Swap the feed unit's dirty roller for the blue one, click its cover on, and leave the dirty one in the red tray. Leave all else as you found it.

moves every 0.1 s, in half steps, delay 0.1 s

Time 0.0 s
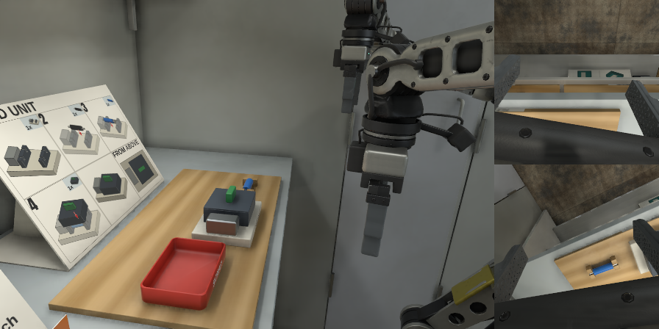C519 R561534439500600500462500408110e602506492 L549563354500600500462500408110e579495290

hold
B501500506
B503500521
B506500538
R499500496 L500500498 B508500552
B509501557
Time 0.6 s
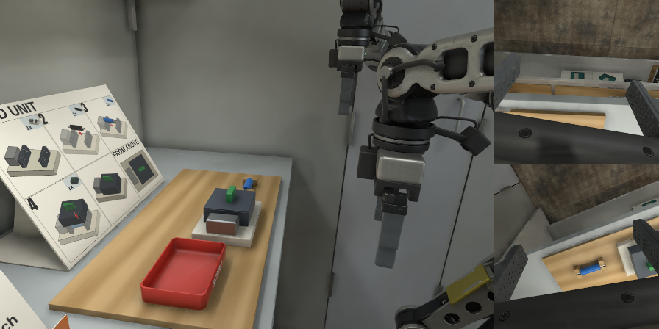C519 R556534432500600500469500405110e595506489 L551563347500600500469500405110e584495286

L501500498 B508501554
B506500542
L500500502 B503500525
B504500508
R501500504 L499500502 B513500500
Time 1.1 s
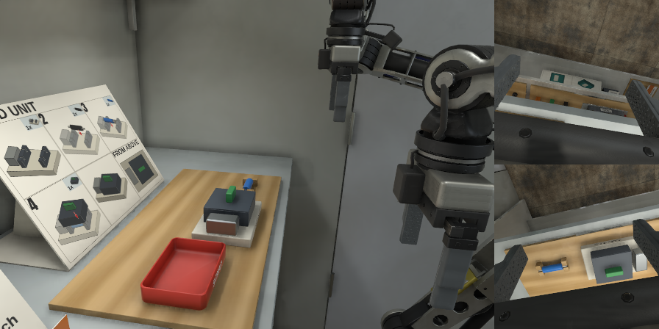C519 R548534418500600500484500401110e576506479 L556563333500600500484500401110e601496277

B528500498
R494502501 B542500499
B552500500
B556500501
B555500501
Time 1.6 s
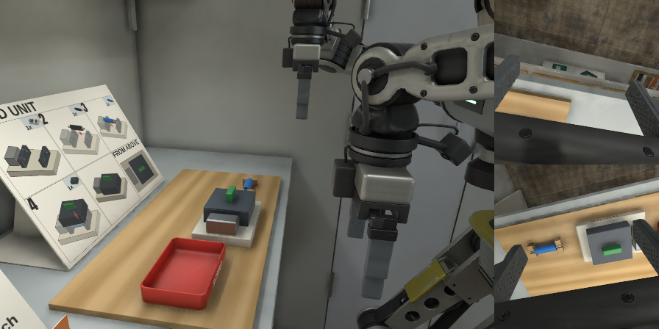C519 R529534421500600500484500401110e559506482 L536563337500600500484500401110e583495280

B549500500
R502500500 B539500500
B525500500
B510500500
hold
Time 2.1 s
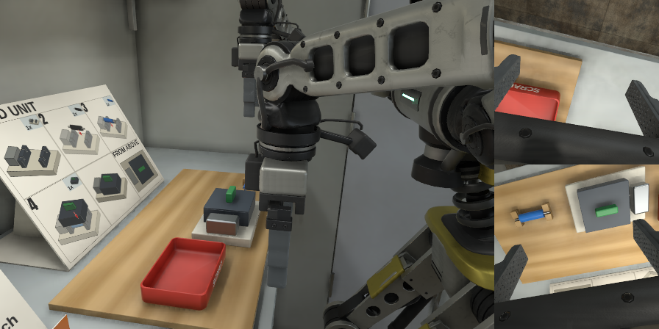C519 R507534425500600500484500401110e535506486 L515563340500600500484500401110e559495284

hold
hold
hold
hold
hold
R500502498500502500500
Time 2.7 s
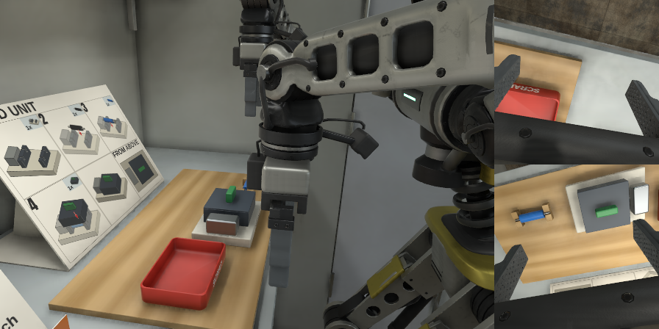C519 R508534425500600500484500401110e535506486 L515563340500600500484500401110e559495284

R498504499500504500500e502490500
R497506497500508500500e504484501
R495508495500514500500e504484499
R494512493500520500500e504484499
R492516492500524500500e506480499
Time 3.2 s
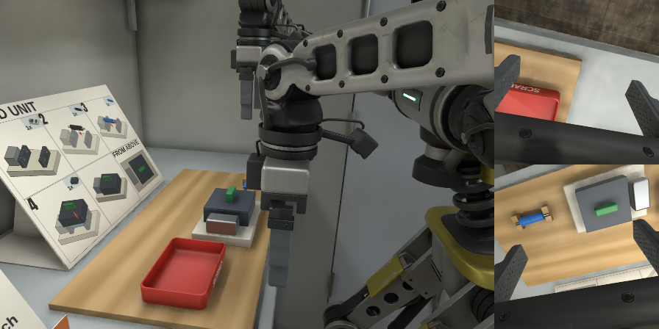C519 R507535424500600500478500403110e536503486 L515563340500600500484500401110e559495284

R491518490500528500500e505480497
R489520490500532500460e505480495
R487524489500534500460e499490490
R486524487498536500460e496502491
R488524486498536500461e496504491
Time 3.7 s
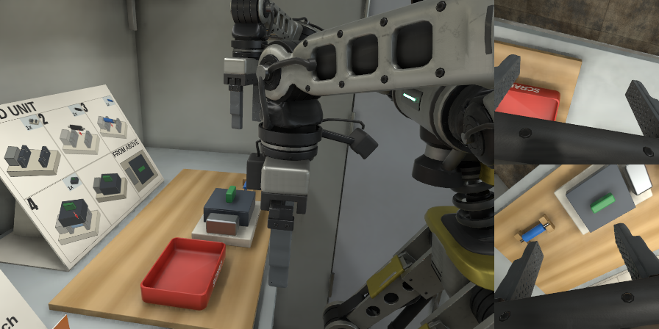C519 R504541421500600500449500414070e537498484 L515563340500600500484500401110e559495284

R489524488500536500500
R488524486500536500500
R489524488500536500500
R489524488500536500500
R489524488500536502500
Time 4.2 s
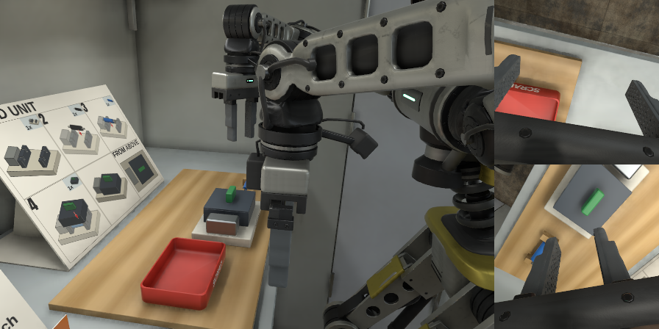C519 R501548418500600500422500437035e535500481 L515563340500600500484500401110e559496284

R489526488500536502500
R489526490500536500500
R491526490500536500500
R491528490500536500500
R492528492500536500500
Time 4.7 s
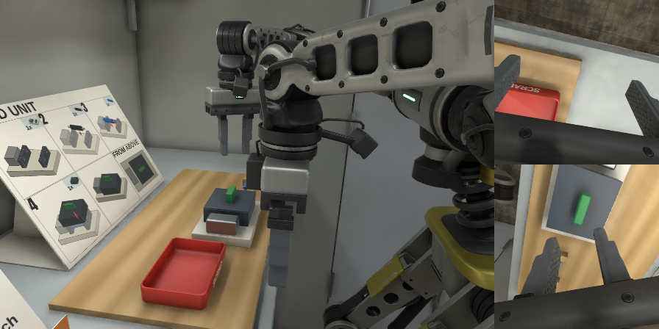C519 R498555414500600500405500468035e533502478 L515563340500600500484500401110e559496284

R492528494500534500500
R495528495500534500500
R497528497498534500500
R500524498498530500500
R500520500500524500500
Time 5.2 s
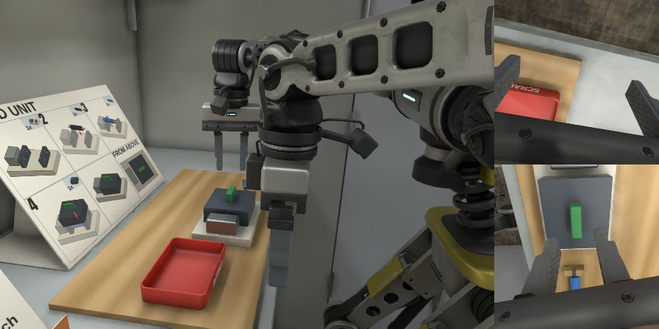C519 R496563413500600500400500500035e532505476 L515563340500600500484500401110e559496284

R500516500500518500500
R500514500500516500500
R498510500500512500500
hold
R500502500500502502500
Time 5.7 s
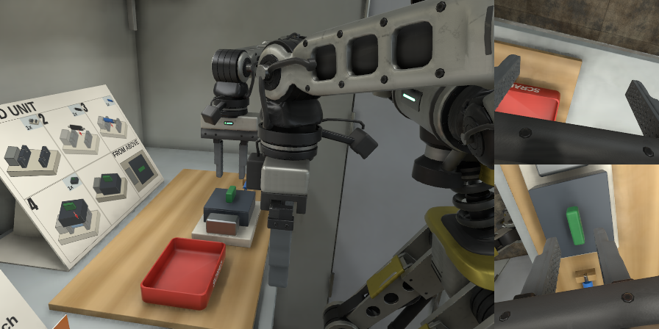C519 R496566413500600500401500516035e532507476 L515563340500600500484500401110e559496284

hold
R500498500500500500500
hold
R500500500
R500504500
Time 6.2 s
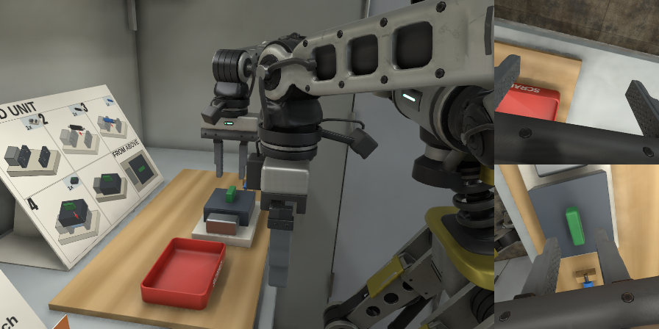C519 R496566413500600500401500516035e532507476 L515563340500600500484500401110e559496284

R500508500
R500514500
R500520500
R500524500
R500524500
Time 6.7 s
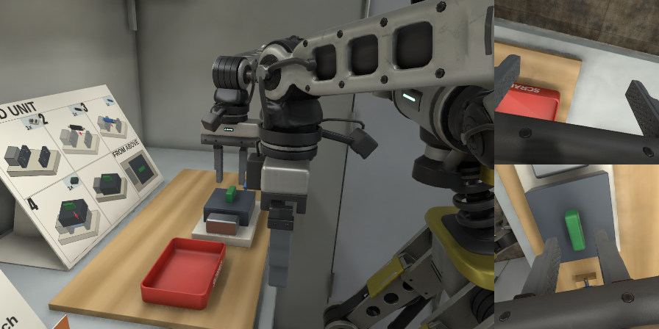C519 R496569413500600500401500516035e531508476 L515563340500600500484500401110e559496284

R500522500
R500522500
R500522500
R500520500
R500516500
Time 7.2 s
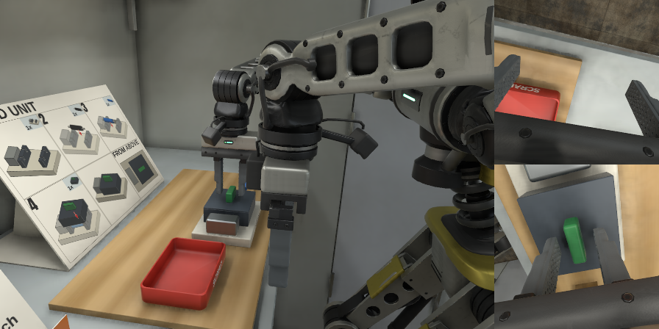C519 R496576413500600500401500516035e531512476 L515563340500600500484500401110e559496284

R500510500
hold
hold
R500500500500500500464
hold
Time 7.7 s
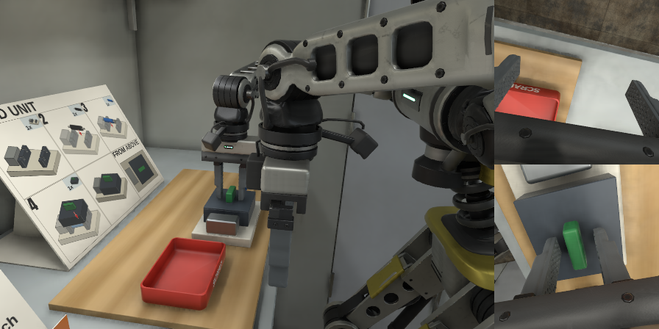C519 R496578413500600500401500516035e531513476 L515563340500600500484500401110e559496284

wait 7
R499498502
R498494500
R498490500
R498486500
R500490500
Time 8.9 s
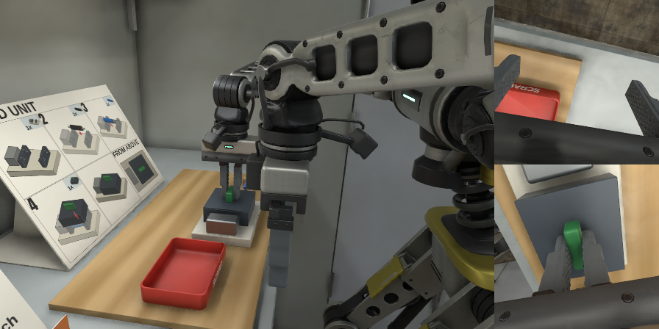C519 R496578413500600500401500516013e531512476 L515563340500600500484500401110e559496284

R500490500
R500490500
R500490500
R500492500
R500494500
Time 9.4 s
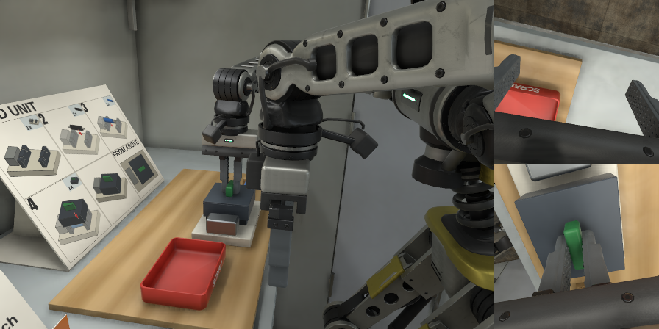C519 R496575413500600500401500516013e531511476 L515563340500600500484500401110e559496284

R500496500
hold
hold
hold
R500494500
R499486502
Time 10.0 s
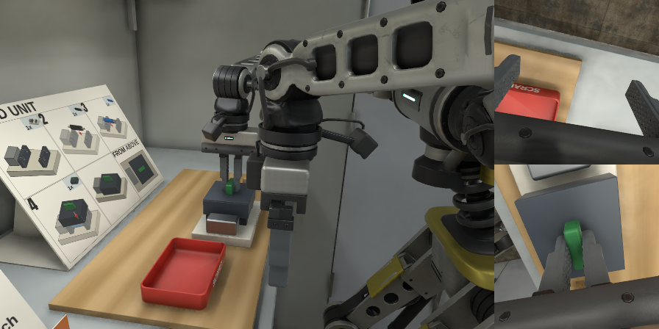C519 R496574413500600500401500516013e531511476 L515563340500600500484500401110e559496284

R499476502
R499464502
R500450506
R498446515
R490458540e512474524
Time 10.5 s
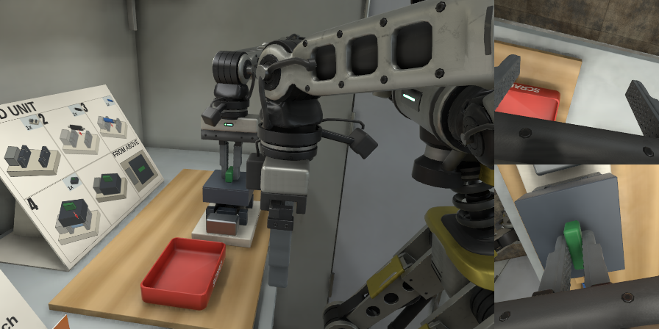C519 R496566414500600500401500516013e532507477 L515563340500600500484500401110e559496284

R483476564
R480490577
R480498582
R480502582
R481504581
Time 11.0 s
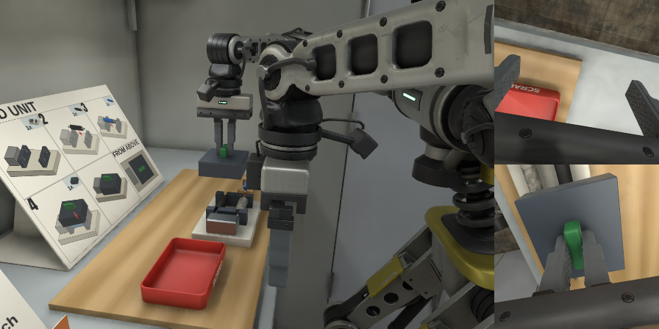C519 R492559431500600500401500516013e536504488 L515563340500600500484500401110e559495284

R480502582
R480500582
R480500582
R481500581
R481502579
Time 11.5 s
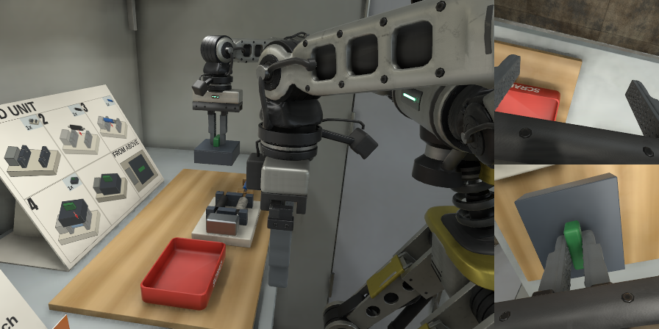C519 R486560453500600500401500516013e542506499 L515563340500600500484500401110e559495284

R479502580
R480502582
R481502581
R482502575
R484500566
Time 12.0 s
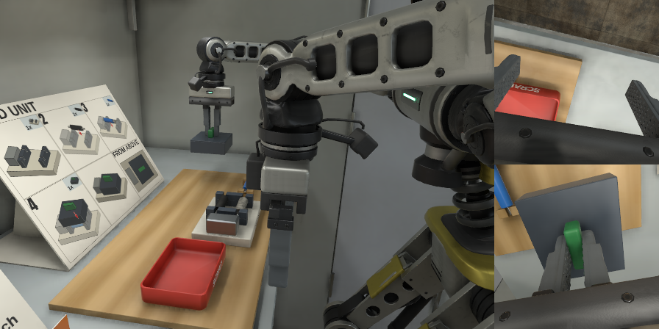C519 R481560476500600500401500516013e546509506 L515563340500600500484500401110e559495284

R486500551
R490500540
R494500526
R496500517
hold
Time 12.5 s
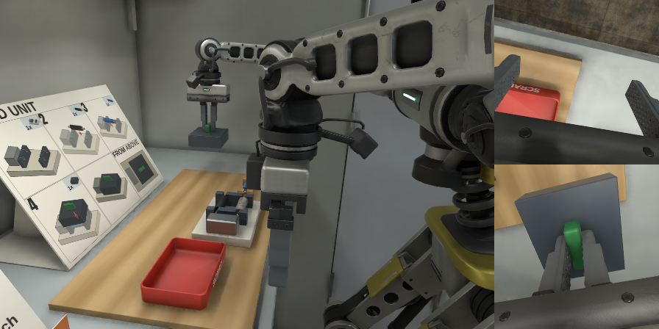C519 R477561489500600500401500516013e547510507 L515563340500600500484500401110e559495284

hold
hold
hold
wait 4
L500500498
L499500494
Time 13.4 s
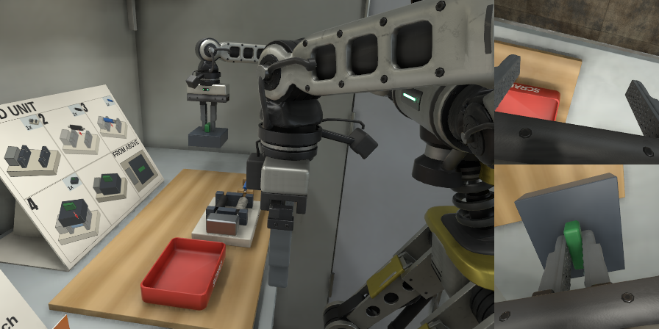C519 R477561490500600500401500516013e547510507 L515563340500600500484500401110e559495284

L497498488502500501500
L496498484504500501500e517516487
R502498500e501492498 L496500483504500501500e519516485
L495500481506500500500e521524484
L495502479507502502500e523530484
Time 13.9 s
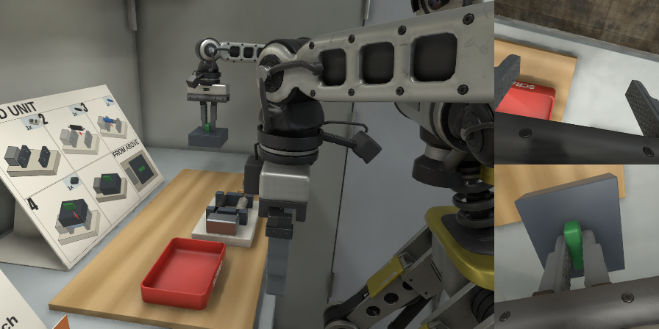C519 R477560490500600500401500516013e547509507 L514562336499600503484503401110e563499282

L495506481509504502500e521536484
R500500500 L496508484511506501500e519542485
L495510489511508501500e515548486
L494512493513510501500e510552489
L494514500515514500500e504558493
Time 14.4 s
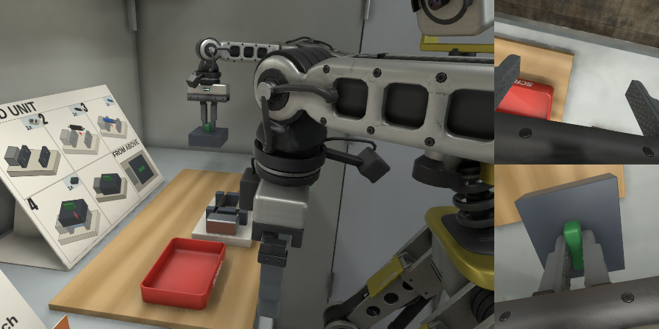C519 R477560490500600500401500516013e547509507 L513564332498599513479513403110e568510277

L492516510515518500500e497564497
L492518518515524500500e486564502
L490518527515526502500e479560507
L487516538513530503500e470562512
L485514547511536503500e457558519
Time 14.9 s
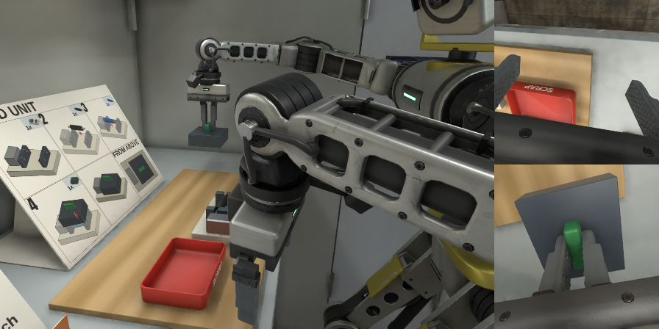C519 R477561490500600500401500516013e547509507 L511569337501596528459526413110e566527277

L483510556512540505500e451548525
L484506560510542506500e446542530
L485500562506544509500e439532536
L486496566502546510500e436522539
L488492565499546511500e433510544
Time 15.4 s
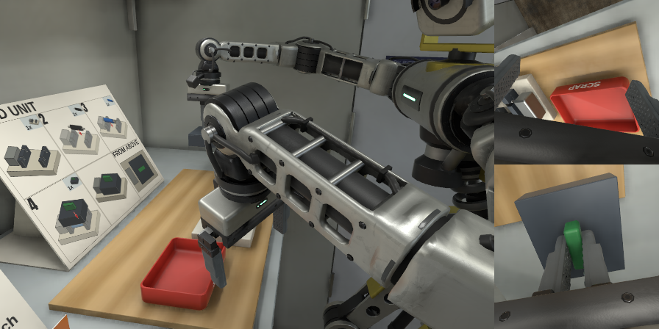C519 R477561490500600500401500516013e547509507 L506571353509594533427529438110e552540284

L487488561497546511500e435500545
L488486557495546512500e438492547
L491484554491544513500e442484546
L491482548489542513500e446476547
L492480543489540513500e453470543
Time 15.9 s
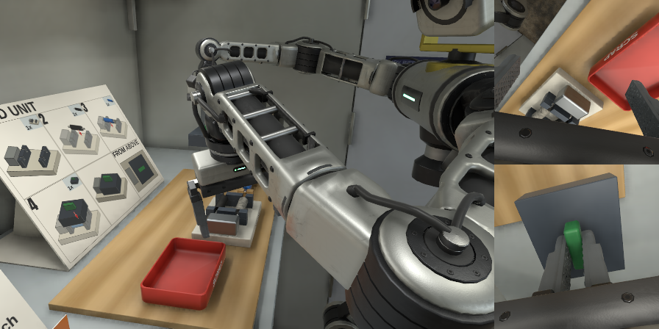C519 R477561490500600500401500516013e547509507 L503567367511596524406518471110e534539297

L491482537487536514500e459470541
L491482531486532512500e464468538
L494484524486528512500e470468537
L494484518486524510500e476468529
L496486516488520509500e480472528
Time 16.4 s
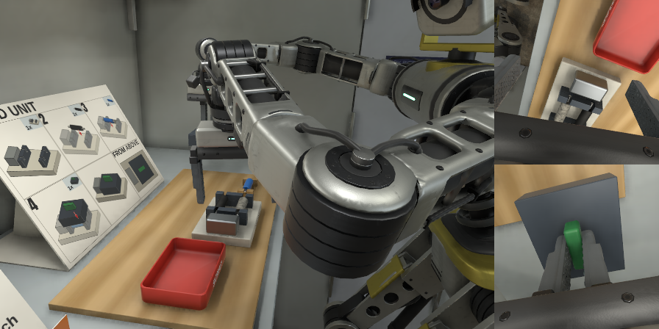C519 R477560490500600500401500516013e547509507 L501562377505600507400504505110e523531308

L495490512491514506500e487480520
L496492509493510506500e490484517
L497494505495506503500e493488512
L500498502498504500500
L500500500
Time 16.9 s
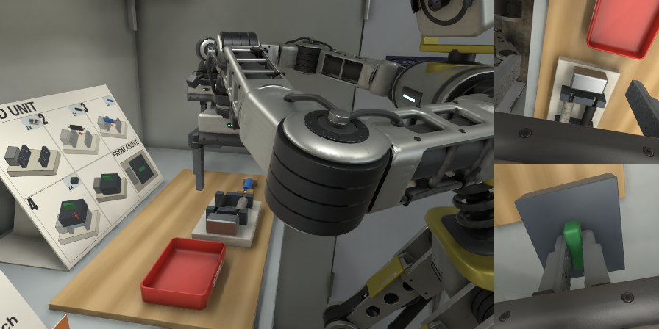C519 R477561490500600500401500516013e547509507 L500560380500600500401500516110e519525314

hold
hold
hold
L501500504500500500460
L501502512500500500460e497488505
L502504522500500500460e493478512
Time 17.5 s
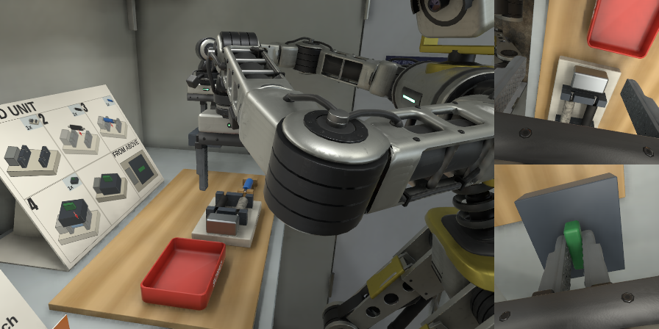C519 R477560490500600500401500516013e547509507 L500560381500600500401501516084e519525314

Re500500500 L502506532500500502461e490474519
L505510542e487476530
L504508548500500500500
L505510550
L503510553
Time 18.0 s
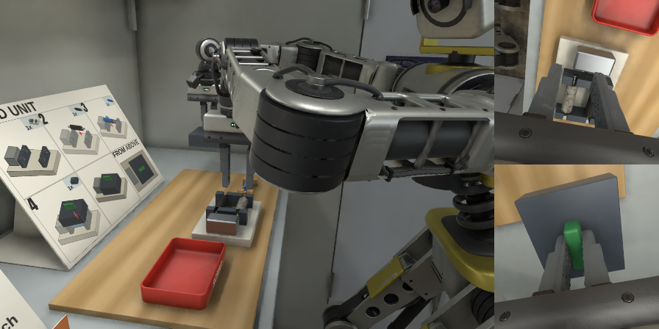C519 R477561490500600500401500516013e547510507 L500562391500600500401500516031e516520321

L503512553
L503512551
L505514550
L505518550
L503528543
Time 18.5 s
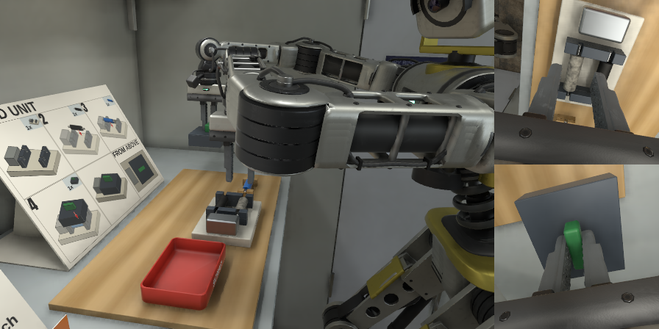C519 R477560490500600500401500516013e547509507 L501566406500600500401500516031e512521334

L503536534
L502538522
L501534510
L499524502
L500514500
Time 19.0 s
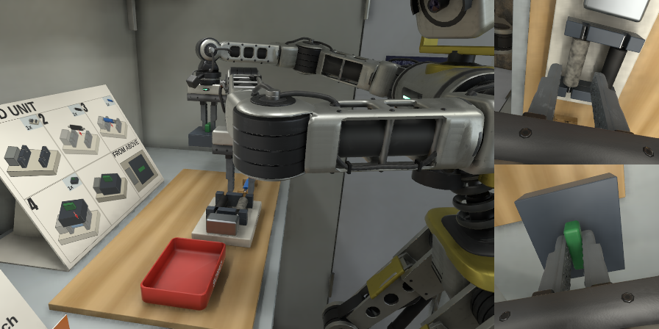C519 R477561490500600500401500516013e547509507 L502575412500600500401500516031e511526341

L500508500
hold
L500500500
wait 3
L500502500
L500508498
L500516498
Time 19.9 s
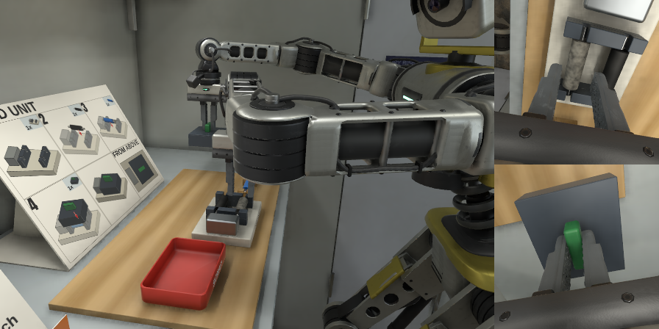C519 R477560490500600500401500516013e547509507 L502576412500600500401500516031e511527341

L500520500e501500496
L500520500e500502502
L500520500
L502522500
L502520500
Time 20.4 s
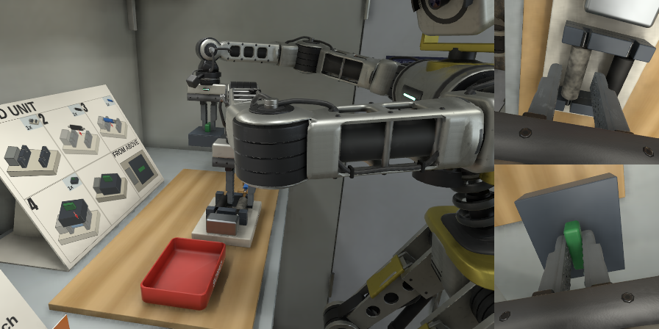C519 R477560490500600500401500516013e547509507 L502581412500600500401500516031e511528341

L500514502
L500510502
hold
hold
L500500498500500500469
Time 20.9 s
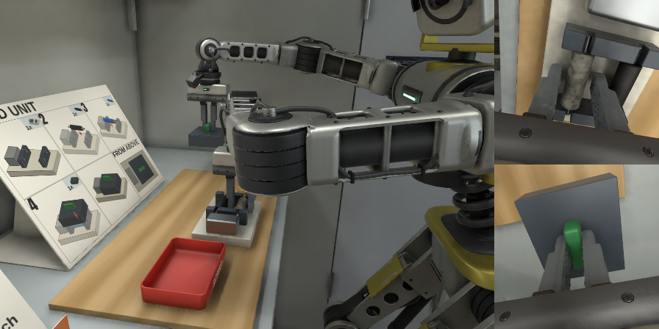C519 R477561490500600500401500516013e547509507 L502585412500600500401500516031e511530341

hold
L500500500
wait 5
L500498500
L500496500
L500492500
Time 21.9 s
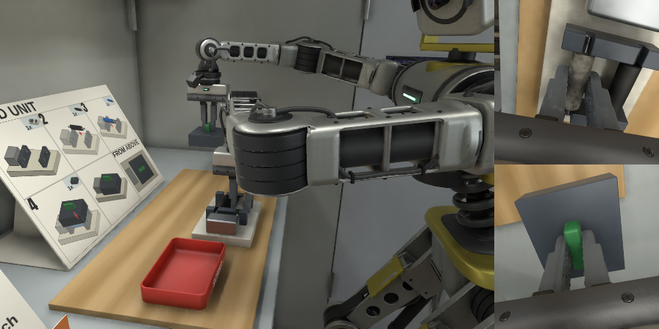C519 R477560490500600500401500516013e547509507 L502585412500600500401500516019e511530341

L500490500
L500490500
L500490500
L500488500
L500488500
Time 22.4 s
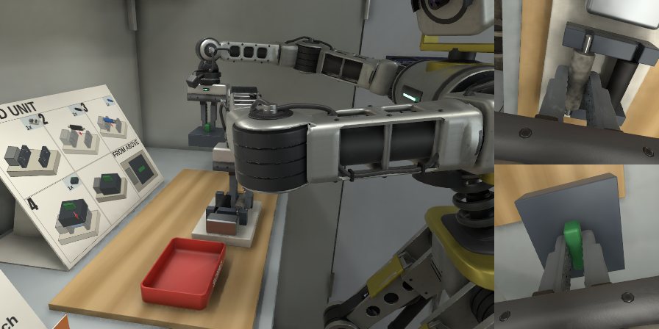C519 R477560490500600500401500516013e547509507 L502582412500600500401500516019e511529341

L500488500
L500490500
L500492500
hold
L500498500
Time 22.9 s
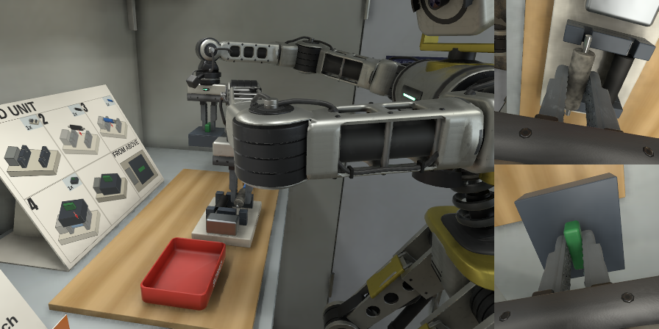C519 R477560490500600500401500516013e547509507 L502580412500600500401500516019e511528341

hold
hold
L500496500
L500490500
L500482498
L500474498
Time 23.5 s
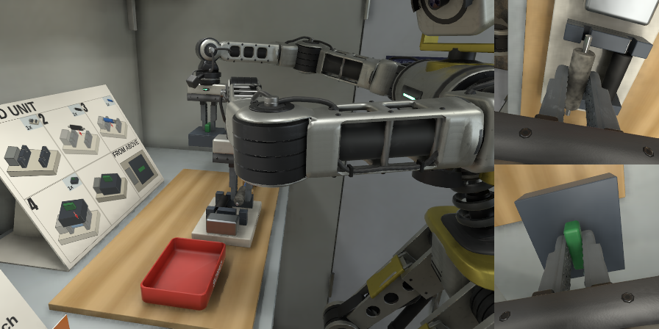C519 R477560490500600500401500516013e547509507 L502578412500600500401500516019e511527341

L496466493
L492462484
L485466467
L480474454
L475488444
